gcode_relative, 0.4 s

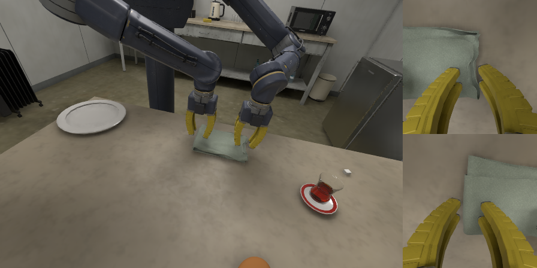R 480 122 35, 0 0 -100, 44 90 0, 33. L 554 274 35, -3 -4 -100, 35 93 -4, 31. Camera 1002 -22 453, -76 22 -62, 21 97 9

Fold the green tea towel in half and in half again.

T1 G91 G1 X0.0 Y-0.1 Z0.0 A0.0 B0.0 C0.0 S32.5
T2 G91 G1 X0.1 Y-0.1 Z-7.1 A0.0 B0.0 C0.0 S29.7
